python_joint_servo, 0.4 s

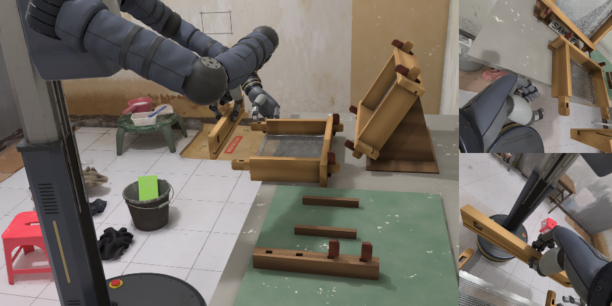R joints 62 14 -77 88 99 -99 -95, 379 -1 938, 1 -1 -100, -98 18 -1, 10, tips 15 34 124, 23 60 125, 6 59 125, -10 43 56, -22 42 51. L joints 27 57 -60 86 -57 34 -161, 469 197 844, -24 -90 -37, -86 3 50, 24, tips 15 -27 124, 21 -67 125, 4 -66 125, -13 -67 122, -28 -69 109. Torso joints 773. Camera 472 -1287 1413, -7 91 -41, 100 4 -8
right.servo_j([1.078, 0.250, -1.348, 1.535, 1.723, -1.731, -1.666])
right.gripper.move(0.010)
right.move_thumb(0.015, 0.034, 0.124)
right.move_index(0.023, 0.060, 0.125)
right.move_middle(0.006, 0.059, 0.125)
right.move_ring(-0.010, 0.043, 0.056)
right.move_little(-0.022, 0.042, 0.051)
left.servo_j([0.478, 0.991, -1.046, 1.499, -1.003, 0.594, -2.810])
left.gripper.move(0.024)
left.move_thumb(0.015, -0.027, 0.124)
left.move_index(0.021, -0.067, 0.125)
left.move_middle(0.004, -0.066, 0.125)
left.move_ring(-0.013, -0.067, 0.122)
left.move_little(-0.028, -0.069, 0.109)
torso.move(0.773)

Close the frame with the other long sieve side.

right.servo_j([1.005, 0.208, -1.407, 1.398, 1.639, -1.661, -1.789])
right.gripper.move(0.000)
right.move_thumb(0.016, 0.055, 0.116)
right.move_index(0.022, 0.050, 0.121)
right.move_middle(0.005, 0.048, 0.119)
right.move_ring(-0.010, 0.044, 0.055)
left.servo_j([0.478, 0.992, -1.045, 1.500, -1.002, 0.595, -2.812])
